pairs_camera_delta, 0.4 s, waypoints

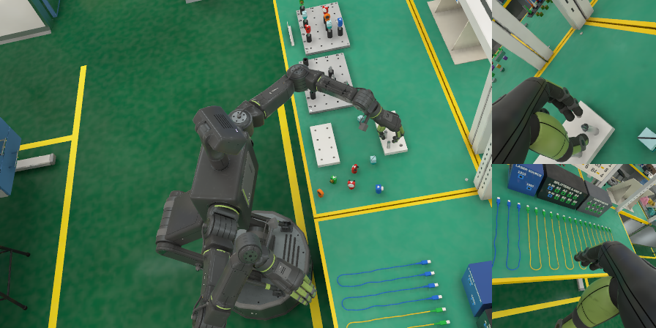R 141 348 1460, 19 53 83, 86 32 -40, 96, tips 15 -12 123, 21 106 124, 4 106 125, -13 107 122, -28 104 102. L 559 -102 1954, 19 53 83, -94 -15 31, 25, tips 15 -27 124, 23 -67 125, 7 -67 125, -10 -40 66, -21 -39 59. Camera 1750, -19 -53 -83

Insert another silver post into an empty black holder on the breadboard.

R: position x=+0 y=+0 z=+0 | L: position x=+6 y=+16 z=+25 rotation rx=+0.0 ry=+0.1 rz=+0.0 grip=+1 thumb thumb_x=+0 thumb_y=+0 thumb_z=+0 index index_x=+0 index_y=-1 index_z=+0 middle middle_x=+0 middle_y=+0 middle_z=+0 ring ring_x=+0 ring_y=+0 ring_z=+0 little little_x=+0 little_y=+0 little_z=+0
